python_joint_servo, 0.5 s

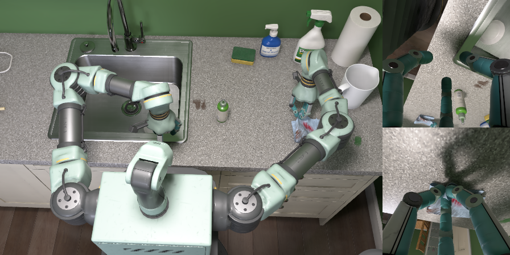R joints 86 52 -94 62 -128 121 -110, 508 -474 949, -26 0 -96, -20 -98 6, 0, tips 0 -9 149, 5 3 149, -8 4 149. L joints 95 16 -80 126 -120 119 127, 335 20 1069, 0 0 -100, 54 84 0, 46, tips 0 31 147, 27 -15 146, -27 -15 146. Torso joints 409. Camera -235 -117 2169, 48 4 -88, 4 -100 -2
right.servo_j([1.507, 0.910, -1.644, 1.074, -2.229, 2.103, -1.915])
right.gripper.move(0.000)
right.move_thumb(0.000, -0.009, 0.149)
right.move_index(0.005, 0.003, 0.149)
right.move_middle(-0.008, 0.004, 0.149)
left.servo_j([1.658, 0.281, -1.394, 2.191, -2.094, 2.081, 2.216])
left.gripper.move(0.046)
left.move_thumb(0.000, 0.031, 0.147)
left.move_index(0.027, -0.015, 0.146)
left.move_middle(-0.027, -0.015, 0.146)
torso.move(0.409)

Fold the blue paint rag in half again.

right.servo_j([1.477, 0.917, -1.626, 1.120, -2.210, 2.048, -1.955])
right.gripper.move(0.009)
right.move_thumb(0.000, 0.007, 0.141)
right.move_index(-0.015, -0.008, 0.136)
right.move_middle(0.012, -0.007, 0.136)
left.move_index(0.027, -0.015, 0.147)
left.move_middle(-0.028, -0.016, 0.147)
